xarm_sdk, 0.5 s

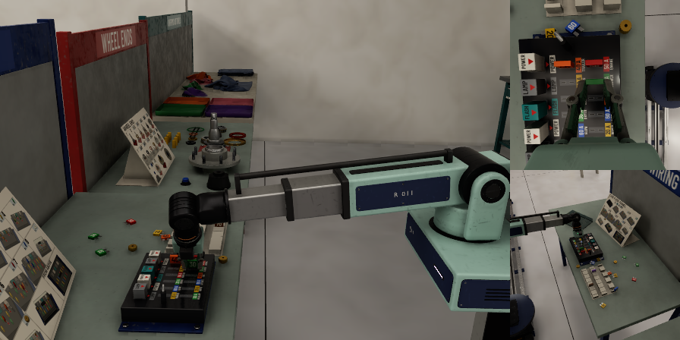R 721 -61 924, 0 -50 -86, -100 1 0, 28. Base. Camera 556 1092 1578, 0 -95 -32, -100 -1 2
arm.set_servo_cartesian([721.1, -60.6, 924.1, -179.7, -30.2, -90.5])
arm.set_gripper_position(245)
base.move(0.0, 0.0, 0.0)

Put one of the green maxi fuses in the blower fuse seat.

arm.set_servo_cartesian([721.1, -60.4, 915.2, -179.6, -30.1, -90.5])
arm.set_gripper_position(141)
